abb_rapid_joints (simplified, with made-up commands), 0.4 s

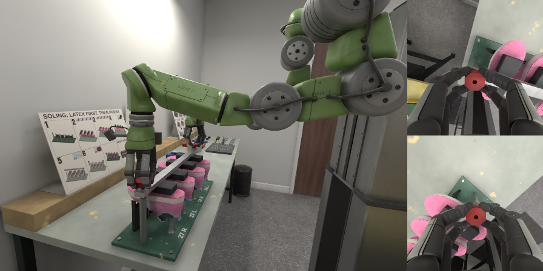R joints 5 -8 55 69 67 -156 -162, 494 -237 1001, -1 0 -100, -73 -68 0, 9, tips 19 -11 146, 18 15 146, -18 17 146, -18 -14 146. L joints 4 -23 87 40 47 -131 150, 489 227 1000, 0 0 -100, 29 -96 0, 12, tips 18 13 145, 18 -14 146, -18 -16 145, -18 14 146. Torso joints 824. Base. Camera 224 638 1219, 24 -95 -18, -97 -25 5
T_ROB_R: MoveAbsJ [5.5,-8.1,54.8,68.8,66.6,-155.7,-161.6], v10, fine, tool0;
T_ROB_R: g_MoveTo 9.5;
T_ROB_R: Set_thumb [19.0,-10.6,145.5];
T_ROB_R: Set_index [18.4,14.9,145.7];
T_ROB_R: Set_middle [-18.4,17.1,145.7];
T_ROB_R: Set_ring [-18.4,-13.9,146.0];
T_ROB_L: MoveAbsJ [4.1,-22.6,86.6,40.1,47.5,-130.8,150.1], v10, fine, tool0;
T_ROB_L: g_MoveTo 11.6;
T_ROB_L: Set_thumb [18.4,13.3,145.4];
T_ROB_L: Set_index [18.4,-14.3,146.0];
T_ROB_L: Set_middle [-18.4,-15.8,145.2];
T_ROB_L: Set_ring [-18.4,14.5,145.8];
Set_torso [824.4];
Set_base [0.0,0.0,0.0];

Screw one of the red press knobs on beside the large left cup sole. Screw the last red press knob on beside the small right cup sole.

T_ROB_R: MoveAbsJ [5.6,-12.0,62.7,62.3,60.1,-148.3,-128.6], v80, fine, tool0;
T_ROB_R: g_MoveTo 0.0;
T_ROB_R: Set_thumb [17.0,8.4,135.5];
T_ROB_R: Set_index [20.4,-14.2,130.7];
T_ROB_R: Set_middle [-16.4,-12.8,130.7];
T_ROB_R: Set_ring [-16.4,16.1,130.0];
T_ROB_L: MoveAbsJ [4.0,-21.3,81.8,45.4,49.9,-134.3,113.0], v60, fine, tool0;
T_ROB_L: g_MoveTo 0.0;
T_ROB_L: Set_thumb [17.0,-6.0,135.3];
T_ROB_L: Set_index [20.4,14.7,131.0];
T_ROB_L: Set_middle [-16.4,13.1,129.2];
T_ROB_L: Set_ring [-16.4,-14.7,130.6];
